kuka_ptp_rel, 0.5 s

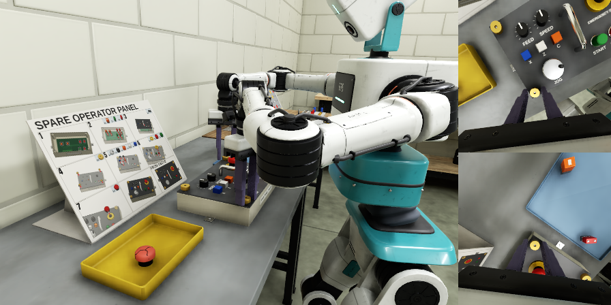R joints 90 43 -90 100 -90 90 -44, 469 -195 73, 0 0 -100, -98 -20 0, 36. L joints 79 38 -78 120 85 -99 45, 371 127 73, 0 0 -100, -58 -81 0, 36. Torso joints 356. Base. Camera 336 829 407, 11 -95 -30, -99 -13 3

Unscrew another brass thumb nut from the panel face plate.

R: PTP_REL {A1 0.27, A2 0.15, A3 -0.10, A4 0.04, A5 0.26, A6 -0.07, A7 58.75}
L: PTP_REL {A1 1.13, A2 0.07, A3 -1.09, A4 0.13, A5 0.45, A6 0.78, A7 -58.73}
SET_torso({t1 -1.3})
